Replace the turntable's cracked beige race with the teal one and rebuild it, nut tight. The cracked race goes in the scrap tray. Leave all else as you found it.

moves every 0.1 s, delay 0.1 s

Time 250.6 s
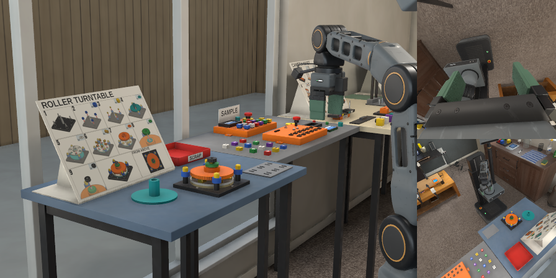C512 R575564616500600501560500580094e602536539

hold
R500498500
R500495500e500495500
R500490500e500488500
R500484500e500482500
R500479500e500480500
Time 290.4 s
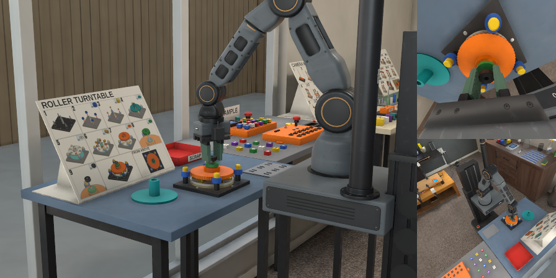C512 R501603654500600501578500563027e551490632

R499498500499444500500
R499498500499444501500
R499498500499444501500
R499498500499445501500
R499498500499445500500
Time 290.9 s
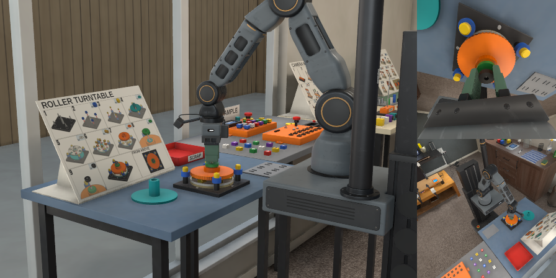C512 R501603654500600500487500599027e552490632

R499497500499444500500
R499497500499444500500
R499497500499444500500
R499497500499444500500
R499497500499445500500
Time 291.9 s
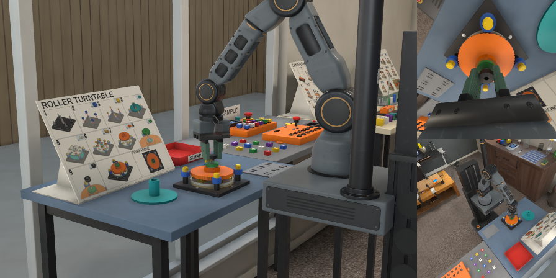C512 R500602654500600500416500445027e552490632

R500500500499477500500
R500500500499490500500
hold
hold
R500492500
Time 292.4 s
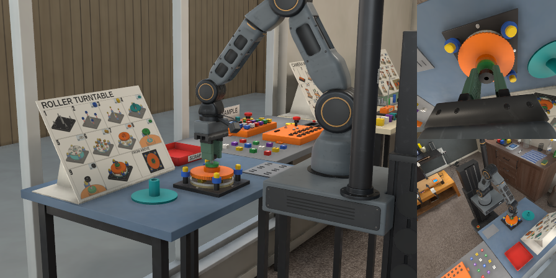C512 R500602654501600499437500423027e552490632

R501485501500503500500
R504482508501514500500
R507485516501527500500
R509490523500538500500
R511495527500545500500
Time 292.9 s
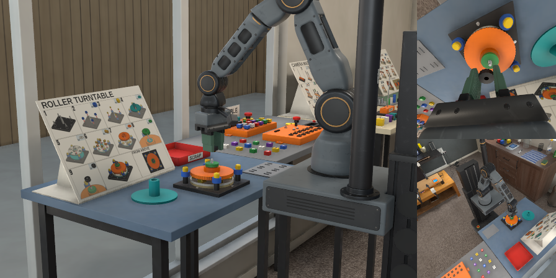C512 R503595659500600500418500442027e558488631

R512498528500548500500
R512499528500548500500
R512500528501548499500
R512500528501549499500
R512500528501549499500
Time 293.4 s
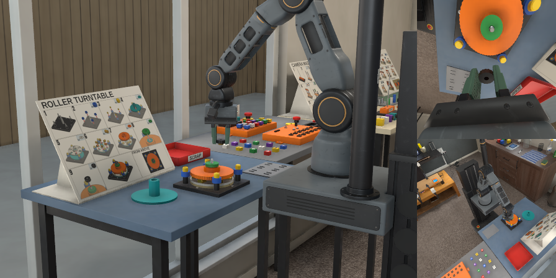C512 R509594673500600500403500526027e559488637

R512500528500549500500
R512501529500548500500
R512500529500548500500
R512500528501549499500
R512500528501549499500
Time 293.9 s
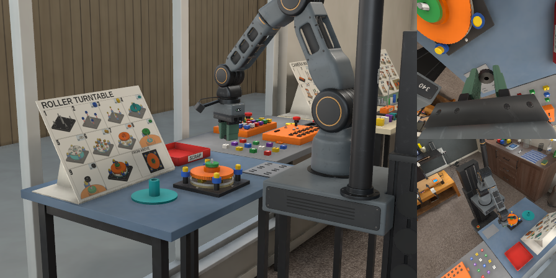C512 R515594689499600499459500591027e560490643

R512500528500548500500
R512501528500548500500
R512502528501549500500
R512505528501549499500
R511515527500546499500
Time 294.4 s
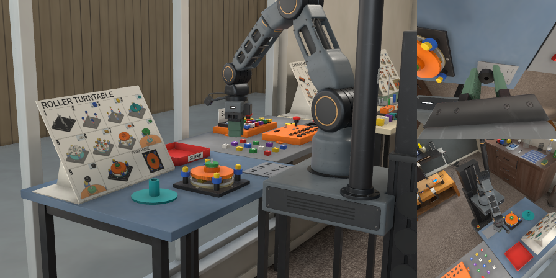C512 R522595703499600500546500589027e561493651

R510528524500542500500
R507542517501530500500
R505549509501517500500
R502545503
R501535500
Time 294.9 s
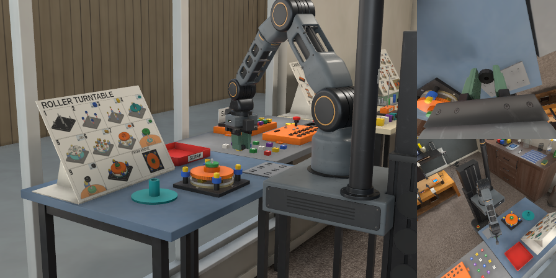C512 R526614713500600500586500552027e556504664

R500522499
R500512499500500500500
hold
R500501500
hold
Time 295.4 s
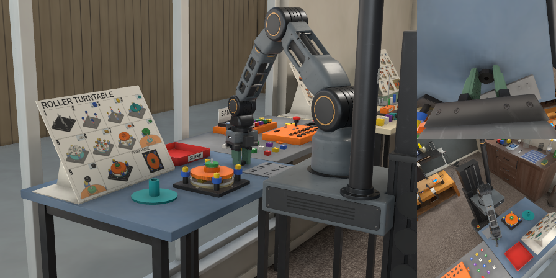C512 R526622713500600500586500552027e554507667

hold
R500501500500500500515
R500500500
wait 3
R500498500
R500492500
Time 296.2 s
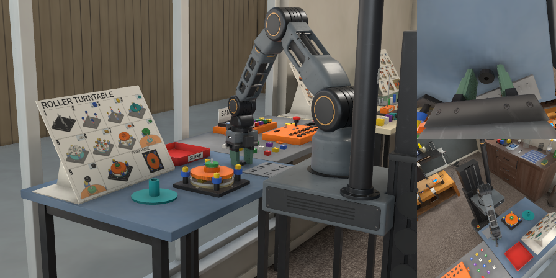C512 R526622713500600500586500552042e554507667

R499482500
R498468497500499500500
R497457494500498500512
R494456485500496500500
R489462476500493500500
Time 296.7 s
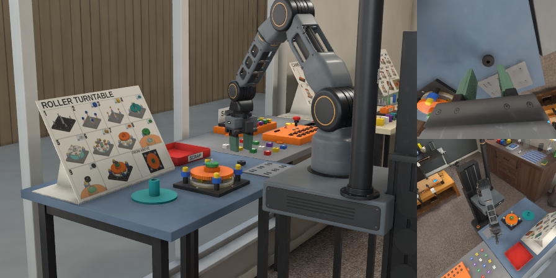C512 R525605710500600501584500554042e558498657

R484476464500489500500
R481488456499487500500
R480496452499486500500
R479499452500485500500
R479500451500485500500
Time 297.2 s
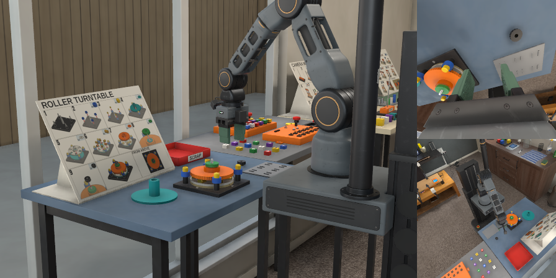C512 R515598687500600501569500572054e558491643

R479500451499486500500
R479500451499486500500
R479501451499485500500
R480505454500486500500
R482510460500488500500
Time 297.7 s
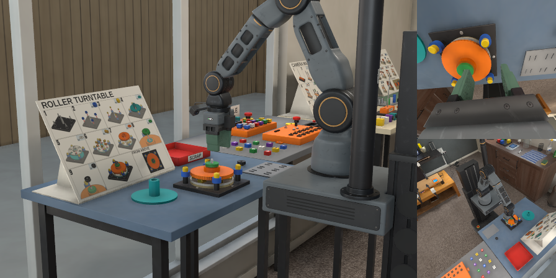C512 R504598662500600501548499588054e556489633

R488516473499492500500
R494519486499496500500
R498517495
R499511498500499501460
R500506500500500501460
